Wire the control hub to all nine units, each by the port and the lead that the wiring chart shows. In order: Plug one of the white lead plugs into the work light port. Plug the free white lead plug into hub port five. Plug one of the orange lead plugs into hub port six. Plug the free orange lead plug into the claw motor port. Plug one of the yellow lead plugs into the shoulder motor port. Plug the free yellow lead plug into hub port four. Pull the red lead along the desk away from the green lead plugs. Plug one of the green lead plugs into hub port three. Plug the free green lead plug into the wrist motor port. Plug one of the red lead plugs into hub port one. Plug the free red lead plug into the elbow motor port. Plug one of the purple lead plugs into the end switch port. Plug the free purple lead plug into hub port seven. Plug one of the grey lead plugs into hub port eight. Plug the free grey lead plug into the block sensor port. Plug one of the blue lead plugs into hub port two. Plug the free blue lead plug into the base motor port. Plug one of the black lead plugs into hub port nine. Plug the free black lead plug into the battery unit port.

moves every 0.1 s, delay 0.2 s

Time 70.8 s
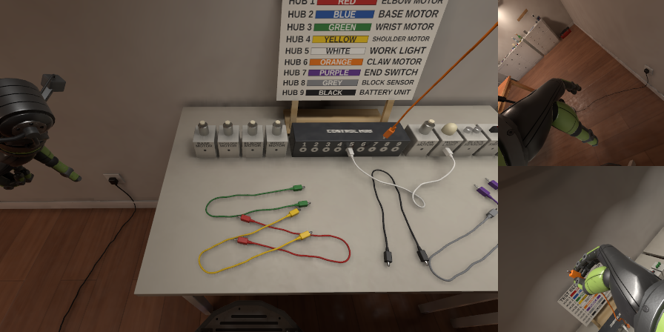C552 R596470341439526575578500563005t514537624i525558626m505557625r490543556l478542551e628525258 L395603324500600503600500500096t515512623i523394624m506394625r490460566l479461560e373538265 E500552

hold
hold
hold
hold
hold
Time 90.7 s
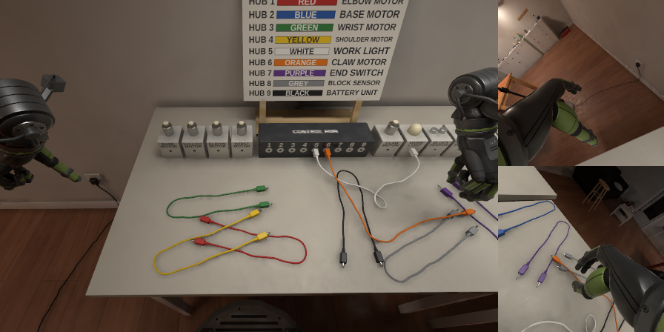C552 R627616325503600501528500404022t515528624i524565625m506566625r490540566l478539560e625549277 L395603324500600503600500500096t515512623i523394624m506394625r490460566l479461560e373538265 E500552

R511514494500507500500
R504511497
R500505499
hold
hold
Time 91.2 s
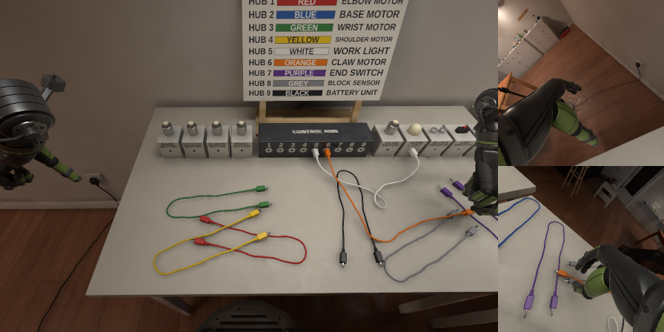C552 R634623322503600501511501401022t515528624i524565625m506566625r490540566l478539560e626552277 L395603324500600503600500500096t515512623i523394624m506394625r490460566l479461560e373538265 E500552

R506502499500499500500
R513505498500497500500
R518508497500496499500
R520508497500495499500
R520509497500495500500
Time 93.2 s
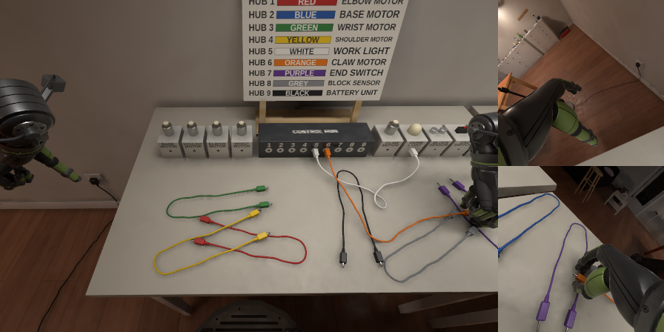C552 R641636321503600502523501403022t515528624i524565625m506565625r490540566l478539560e625556278 L395603324500600503600500500096t515512623i523394624m506394625r490460566l479461560e373538265 E500552

R495500500
hold
R499500499
hold
hold
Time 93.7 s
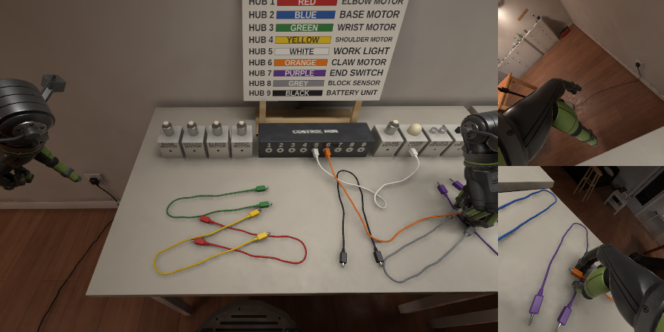C552 R638636321503600501523501403022t515528624i524565625m506565625r490540566l478539560e625556278 L395603324500600503600500500096t515512623i523394624m506394625r490460566l479461560e373538265 E500552

R499500498t500504500i500495500m500496501
R498501496
R498501497t500504500i500495500m500496500
Rt500504500i500495500m500495500
Ri500495500
Rt500504500i500494500m500496500
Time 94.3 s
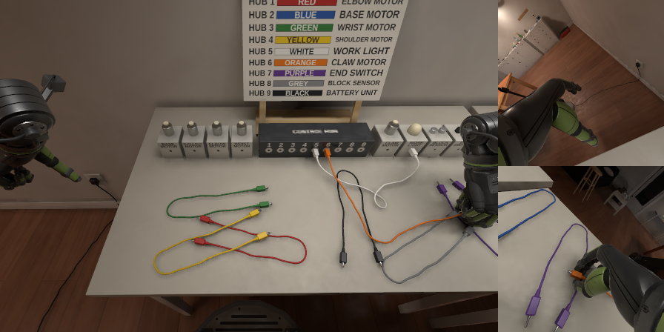C552 R638636320503600501523501403012t515532624i524559626m506560625r490540566l478539560e626556278 L395603324500600503600500500096t515512623i523394624m506394625r490460566l479461560e373538265 E500552

Rt500505499i500497499m500498499
Rt501516495i498492497m499492497r500500497l501501498
Rt503527489i497487494m499487494
Rt504529488i497485494m499486494r500500497l501500497
Rr500500497l501500497
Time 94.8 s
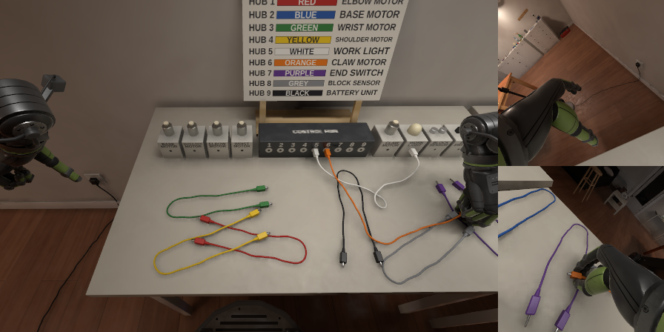C552 R638636320503600501523501403006t515535624i524556625m506557625r490540564l479540558e626556277 L395603324500600503600500500096t515512623i523394624m506394625r490460566l479461560e373538265 E500552

R500498499r500500497
R500493499r500500497l500500498
R500486499t503525490i496487495m499488494r500500497l500500498
R498478500500495499500t503521493i497489496m499490496l500500498e503489496
R495474501500490499500r500501497l500501498
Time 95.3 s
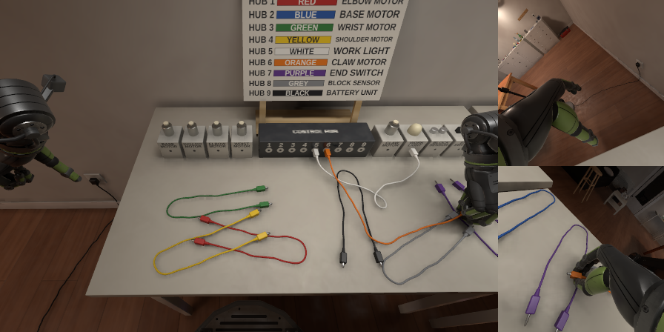C552 R637633320503600502523501403006t515535624i524556626m506557625r490540560l479540554e626555276 L395603324500600503600500500096t515512623i523394624m506394625r490460566l479461560e373538265 E500552

R492474503500484499500l500501498
R489476504500478499500t503522492i497488496
R485478507501475498500t503523491i497487495m500489494r499501499l500501499
R482482508501474498500t503526490i496486495m500487494l500501499
R480487509501473498500t504529488i496484494m500486493r500502499
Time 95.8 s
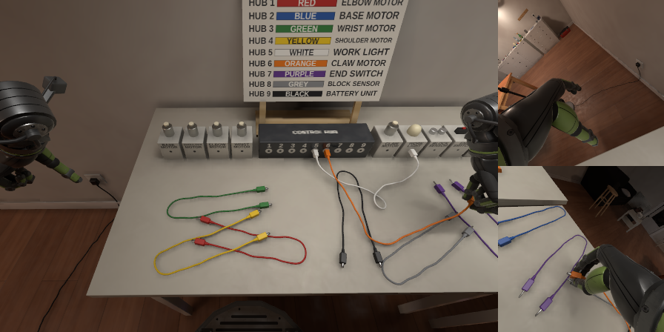C552 R632620323505600504558501419006t515535625i525555626m506556625r490541557l478541552e628550272 L395604324500600503600500500096t515512623i523394624m506394625r490460566l479461560e373538265 E500552

R479490510501472499500t504530487i496484493
R478493510502473499500i496483493m498485493
R478496510502473499500t504531487e500496499
R478498510502473499500t503524491i496488495m497488494r499501499e500495499
R478499510502473500500t503523491
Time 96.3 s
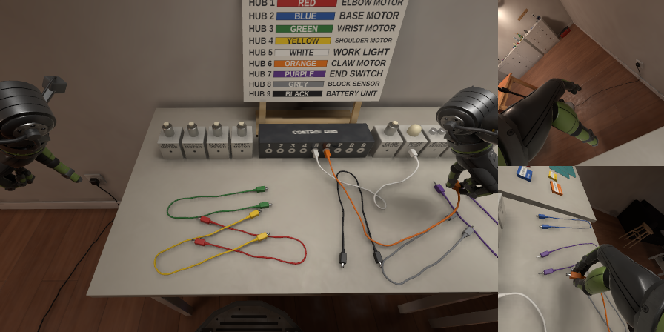C552 R621616329504599509589500454006t514535625i525554626m507556626r490543556l478542551e628548271 L395603324500600503600500500096t515512623i523394624m506394625r490460566l479461560e373538265 E500552

R479500510502475500500
R480501510502477500500
R480503510502480500500
R482505508501483500500
R485508506501487500500
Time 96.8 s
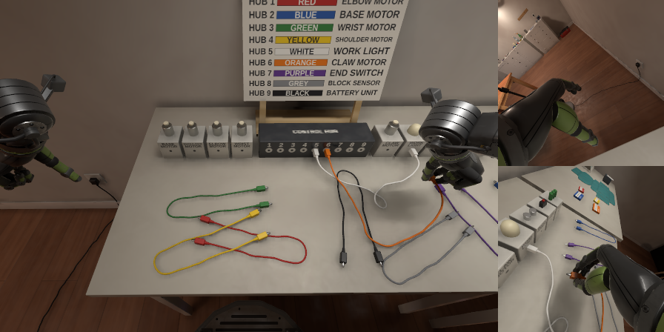C552 R609617335500599513600500499006t514534625i525554626m506556626r490543556l478542551e628547272 L395603324500600503600500500096t515512623i523394624m506394625r490460566l479461560e373538265 E500552

R488511505501491500500
R494511502501495500500
R498509500
hold
R500500500
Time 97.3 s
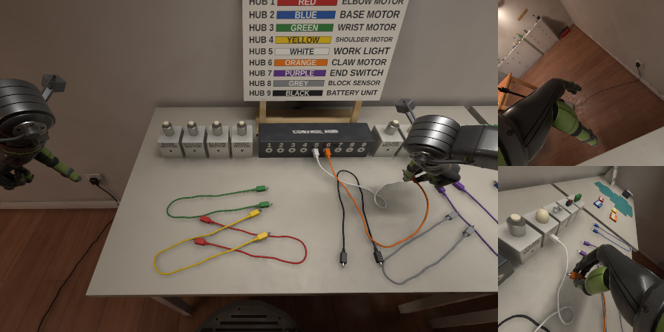C552 R604622337498599514599500514006t514534625i525554626m506556626r490543556l478542551e627549274 L395603324500600503600500500096t515512623i523394624m506394625r490460566l479461560e374538265 E500552

hold
hold
R500502506500504501500
R500505513501508501500
R500506518501511501500
R501506520501514500500e484498525
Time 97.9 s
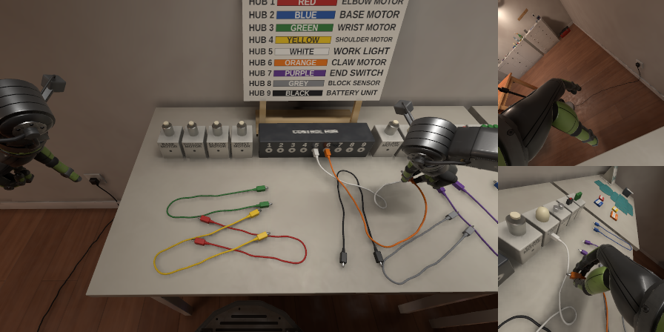C552 R604624341498599515600501508006t514534625i525554626m506556626r490543556l478542551e625549278 L395603324500600503600500500096t515512623i523394624m506394625r490460566l479461560e373538265 E500552

R501506520502515500500
R500505519502514501500
R499505517502512501500t503525491i496487495
R500504516502510500500t504528489i496486494m500487494
R500502513501506500500t504530488i496484494m499486493
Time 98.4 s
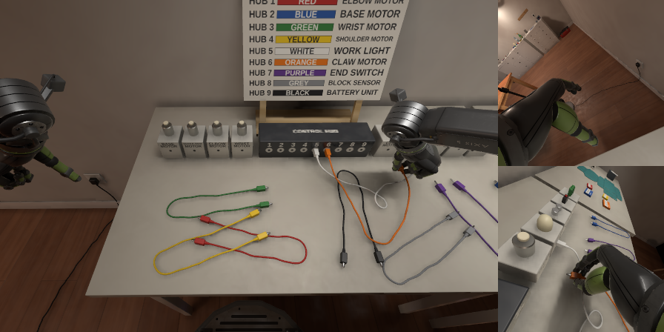C552 R604627351501598517599502484006t514534625i525554626m506556626r490543556l478542551e617550290 L395603324500600503600500500096t515512623i523394624m506394625r490460566l479461560e374538265 E500552

R500501509t504529489i496485494
R500500504t503523491i496488495m499489494
Rt503524491m501489495
Ri498487495
hold
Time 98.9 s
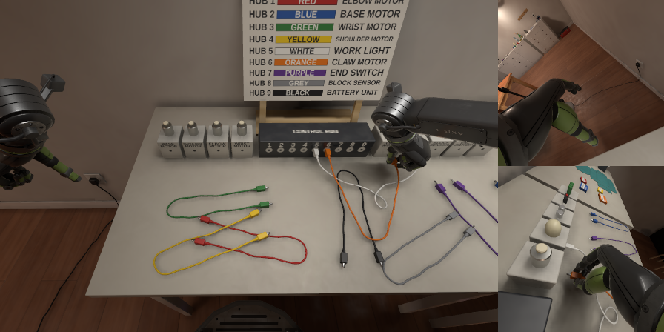C552 R604629356502598518597502477006t514534625i523555626m505555625r490543556l478542551e614551293 L395603324500600503600500500096t515512623i523394624m506394625r490460566l479461560e373538265 E500552

hold
R501499504500501500500
R501499507
R500496499500498500500
R501492488499494499500
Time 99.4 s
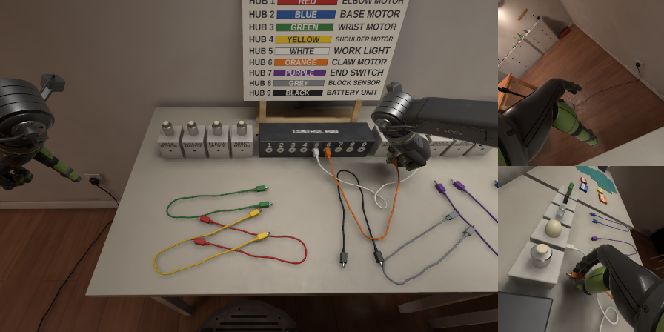C552 R604629358502598518597502476006t514534625i524555626m506556626r490543556l478542551e612551295 L395603324500600503600500500096t515512623i523394624m506394625r490460566l479461560e373538265 E500552

R502489479499490499500
R501490475499487500500
R501491474498485500500t503526491i497487495m499488494
R500493475498485499500t504528489i496485494m499487493
R499495477499488499500t504531487i496484493m499485492
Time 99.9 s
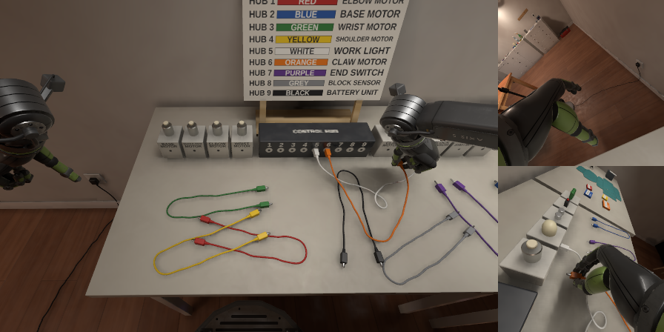C552 R605625349500599517600501493006t514534625i524555626m506556626r490543556l478542551e621548284 L395603324500600503600500500096t515512623i523394624m506394625r490460566l479461560e373538265 E500552

R499496480499491500500t504532486i495483493
R500497484499493500500
R500498488499496500500
hold
R500499498t504529488i497484493m501487493
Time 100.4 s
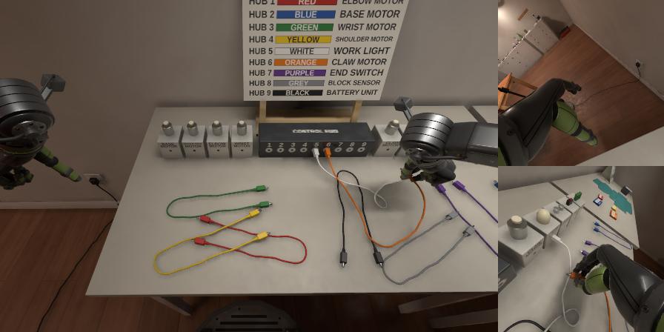C552 R604623339498599515599500512005t514535625i523555627m504555626r490543556l478542551e627548275 L395603324500600503600500500096t515512623i523394624m506394625r490460566l479461560e373538265 E500552

R500499499500500500500t503524491i498486494m501489494
Rm501489495
hold
Ri497487495
hold
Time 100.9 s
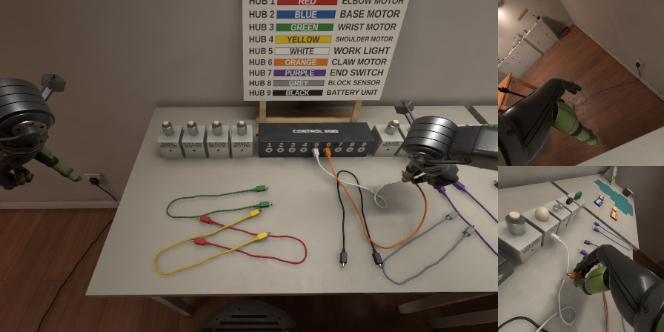C552 R604623338498599514599500513006t514534625i524555626m506555626r490543556l478542551e627548274 L395603324500600503600500500096t515512623i523394624m506394625r490460566l479461560e373538265 E500552

R502499500
R508499503
R515499507499499500500
R522499511497499499500
R526500514496500499500e499496502
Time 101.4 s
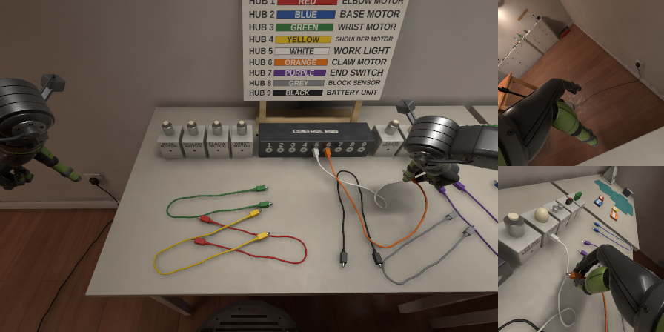C552 R608623340498599513599500513006t514534625i524555626m506556626r490543556l478542551e628548274 L395603324500600503600500500096t515512623i523394624m506394625r490460566l479461560e374538265 E500552

R528501515496500499500
R526504514496499499500t503527490i497485494m499487493
R519511509497499500500t504529488i496484493m499486492
R511514505498500500500t504532486i496483493m498484492
R505513502m498485492
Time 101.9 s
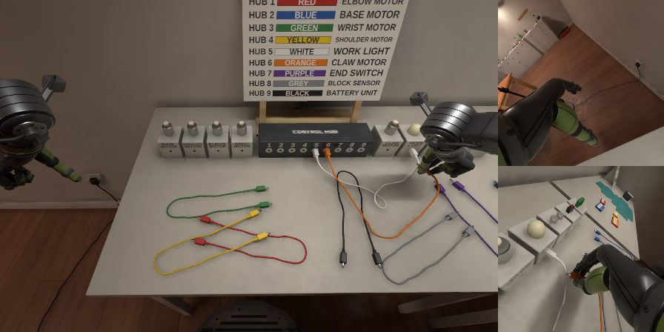C552 R620625346499600506599500514006t514534625i525554626m507556626r490543556l478542551e626549276 L395603324500600503600500500096t515512623i523394624m506394625r490460566l479461560e373538265 E500552

R501511500500500499500t503525491i496487495m500489494
R500509499t506519493i493488496
R500507499i492487495
R500506500t505518493
R500505499
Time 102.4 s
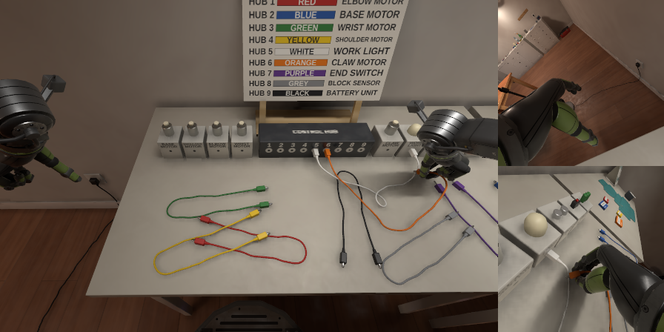C552 R622632347499600504599500514000t513541623i527558628m505550624r490543556l478542551e625551278 L395603324500600503600500500096t515512623i523394624m506394625r490460566l479461560e373538265 E500552

R500504499
R500503499
hold
Rt505520492i494482493m500493497
R500501500t505523490i494480492m500491496
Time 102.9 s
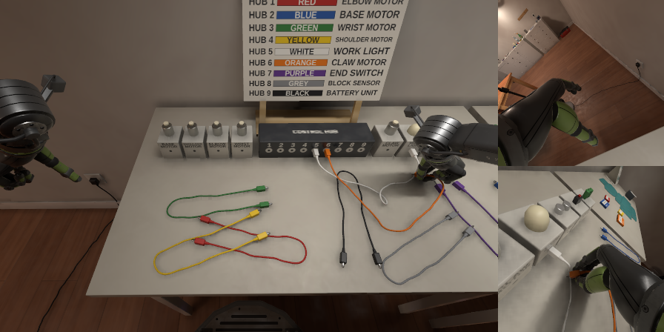C552 R622634348500600505599500514000t513541623i526558628m505550623r490543556l478542551e625552279 L395603324500600503600500500096t515512623i523394624m506394625r490460566l479461560e373538265 E500552

Rt506525489i494479492m500490495
Rt506525488i494479491
hold
hold
R500500499t506522491i494482493m502492496
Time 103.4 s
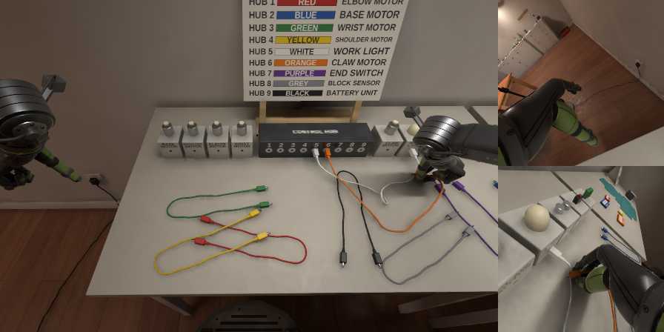C552 R622635348499600505599500514000t511541623i527557627m503550624r490543556l478542551e625552279 L395603324500600503600500500096t515512623i523394624m506394625r490460566l479461560e374538265 E500552

R500502499t506517493i494484494m502494497
hold
R500502499t506520492i493483494m501491496
Rt506523490i494481492m500490494
Rt506525488i493479491m500488493
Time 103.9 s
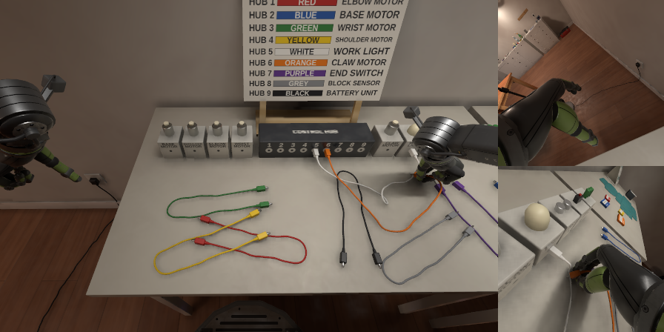C552 R623635348499600505599500514000t512541623i526558627m505551624r490543556l478542551e625552280 L395603324500600504600500500096t515512623i523394624m506394625r490460566l479461560e374538265 E500552

hold
Rm502489494
Ri501476491
hold
hold
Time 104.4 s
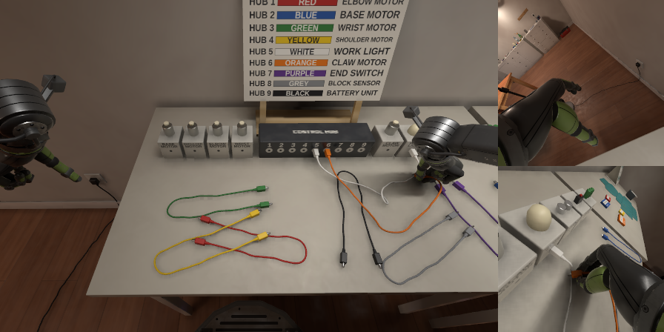C552 R622635348499600505599500514000t513541623i517561627m507549623r490543556l478542551e625552280 L395603324500600503600500500096t515512623i523394624m506394625r490460566l479461560e374538265 E500552

hold
hold
R500499500500500500500
hold
hold
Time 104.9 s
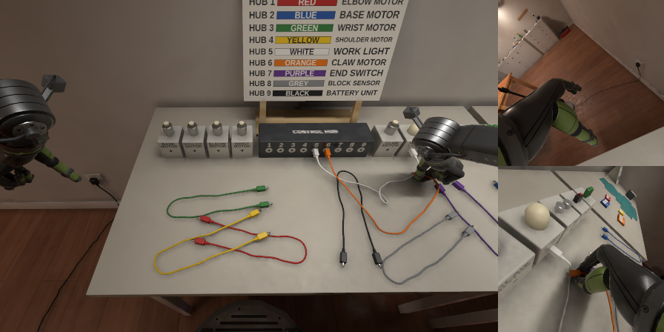C552 R622635348499600505599500514000t514540624i517560627m507548623r490543556l478542551e625552279 L395603324500600503600500500096t515512623i523394624m506394625r490460566l479461560e374538265 E500552

hold
Rt505527488
Rt504522491i503479493m499496497r500499501l500500501
Rt503507497i504489496m499505500r500498504l501498503
Rt501492501i504502498m500514502r500499506l501497505
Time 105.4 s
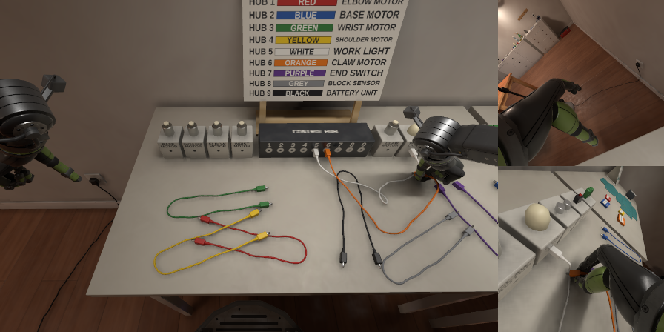C552 R622635348499600505599500514000t514540624i522560628m507549624r490542556l478542551e625552279 L395603324500600503600500500096t515512623i523394624m506394625r490460566l479461560e374538265 E500552

Rt501488501i500506499m500515502r500498506l500499504
Rt502488501i501510499m500513502r500499503l500500503
Rt501493500i500505499m500505500r500500502
Rt500499500i500500499r500500502l501500502
hold
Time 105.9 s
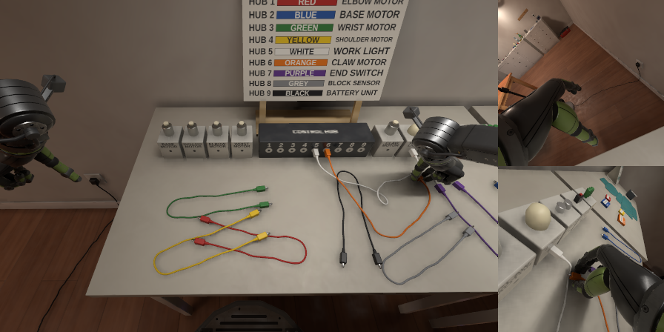C552 R622635348499600505599500514025t515527624i524567626m506566625r490540563l478540557e624552279 L395603324500600503600500500096t515512623i523394624m506394625r490460566l479461560e373538265 E500552

Rr500500502l500500502
Rr500500502
Rl500500501
R501499499
R501495499499500500500
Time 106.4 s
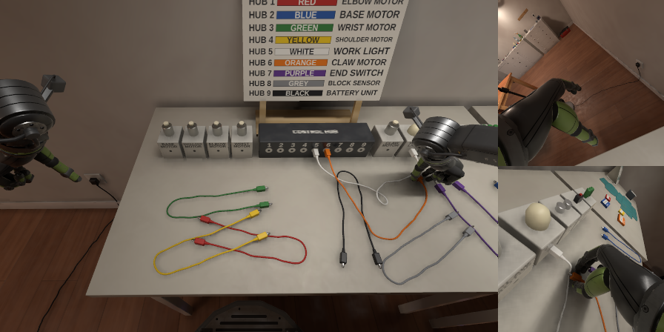C552 R622635348499600505599500514022t515528625i524565625m506565625r490540566l478539559e625552279 L395603324500600503600500500096t515512623i523394624m506394625r490460566l479461560e373538265 E500552

R500488499
R500484497500503500500
R500483495500507500500
R499483494500508500500
R499484494500507500500
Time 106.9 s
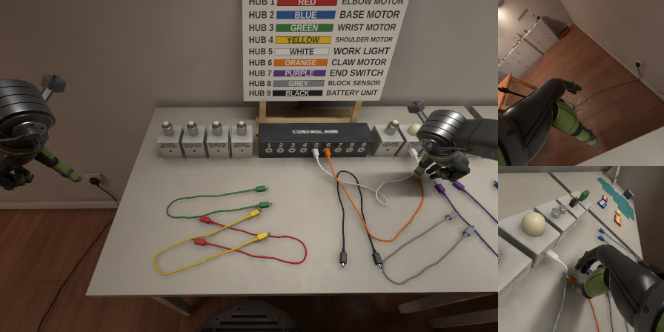C552 R623630347500600504600500509022t515528625i524565625m506565625r490540566l478539559e625550278 L395603324500600503600500500096t515512623i523394624m506394625r490460566l479461560e373538265 E500552

R500486495500504500500
R500489496500502500500
R500493497
hold
hold
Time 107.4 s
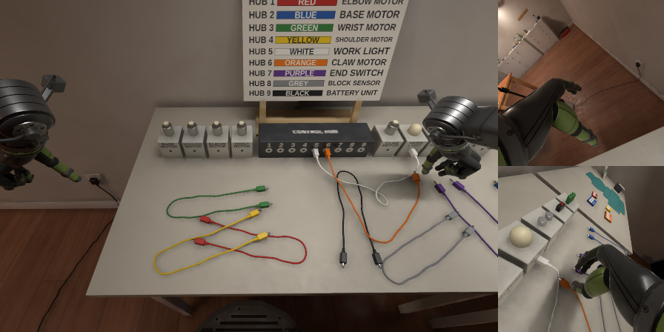C552 R622623345500600504600500502022t515528625i524565625m506565625r490540566l478539559e626548276 L395603324500600503600500500096t515512623i523394624m506394625r490460566l479461560e373538265 E500552

R497505498500502500500
R495511496500505500500
R494515496500508500500
R494516497500510500500
R495517497500508500500
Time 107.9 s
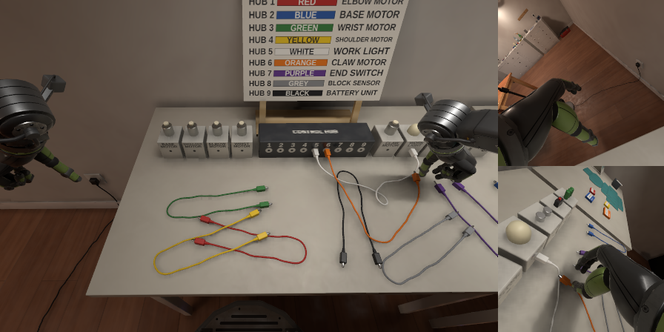C552 R621628344500600504600500494022t515528625i524565625m506565625r490540566l478539559e625550279 L395603324500600503600500500096t515512623i523394624m506394625r490460566l479461560e373538265 E500552

R497516497500505500500
R499512498
R500508499
R499504503
R498501506
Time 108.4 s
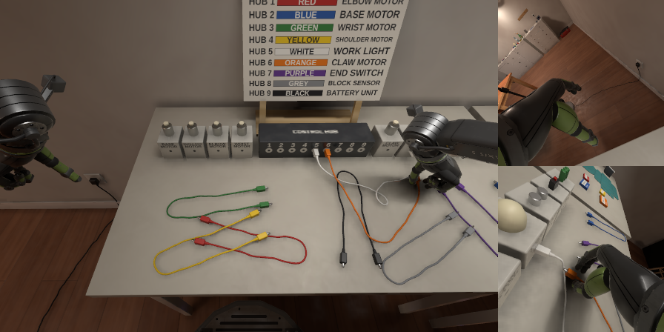C552 R619636343500600504599500486022t515528624i524565625m506565625r490540566l478539559e622553283 L395603324500600503600500500096t515512623i523394624m506394625r490460566l479461560e373538265 E500552

R499500505
hold
hold
Rt502499500
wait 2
Rt500504500i500495500m500496500
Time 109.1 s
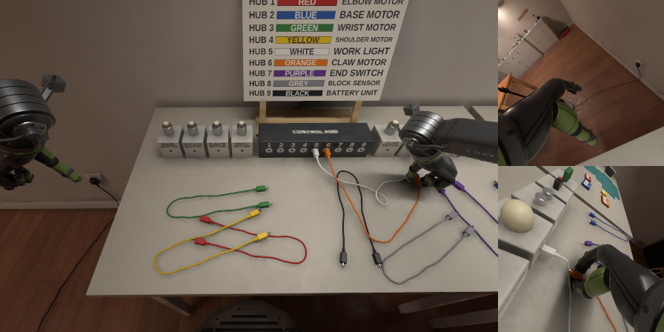C552 R619636345500600504599500486022t515528624i524565625m506565625r490540566l478539559e621554285 L395603324500600503600500500096t515512623i523394624m506394625r490460566l479461560e373538265 E500552

hold
Rt500505500i500495500m500496500
Rt500505500i500495500m500496500
Ri500495500m500496500
Rt500505500i500495500m500496500
Rt500500499i499500500m500496501
